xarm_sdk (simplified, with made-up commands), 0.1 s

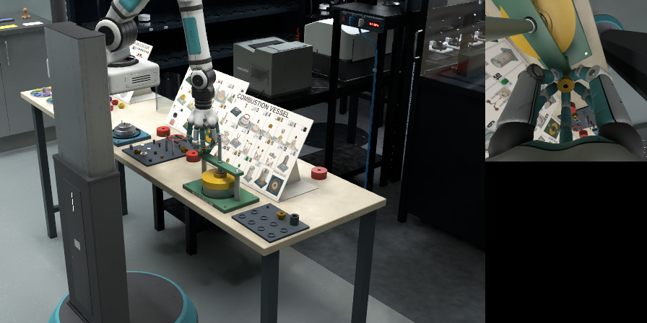R 211 -298 996, -1 1 -100, -11 99 1, 27, tips 0 -23 146, 21 -7 147, 12 17 147, -13 17 147, -21 -6 147. Base. Camera -1011 -2031 1855, 58 72 -40, 78 -63 1
arm.set_servo_cartesian([210.9, -297.6, 996.3, 179.5, -0.3, -173.7])
arm.set_gripper_position(147)
arm.move_thumb(0.0, -22.6, 146.3)
arm.move_index(21.2, -7.0, 146.5)
arm.move_middle(12.1, 17.1, 147.1)
arm.move_ring(-12.8, 17.1, 147.2)
arm.move_little(-21.2, -6.4, 147.1)
base.move(0.0, 0.0, 0.0)

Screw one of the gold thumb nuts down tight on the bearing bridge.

arm.set_servo_cartesian([211.0, -296.8, 995.7, 179.5, -0.3, -197.2])
arm.set_gripper_position(118)
arm.move_thumb(0.0, -20.6, 145.3)
arm.move_index(17.6, -6.0, 145.1)
arm.move_middle(9.7, 13.2, 144.6)
arm.move_ring(-9.8, 13.1, 144.7)
arm.move_little(-16.3, -5.0, 144.6)
